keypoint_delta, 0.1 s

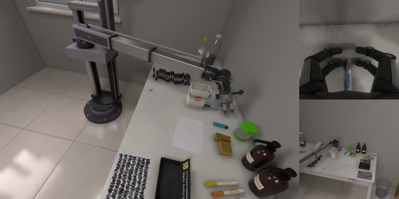R 543 596 597, 48 87 -10, -21 0 -98, 27, tips 18 -22 130, 18 22 131, -18 22 131, -18 -22 131. Camera 606, 5 67 74, 100 -7 0

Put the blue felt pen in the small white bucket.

R500503500499499496501499504t500500500i500500500m500500500r500500500
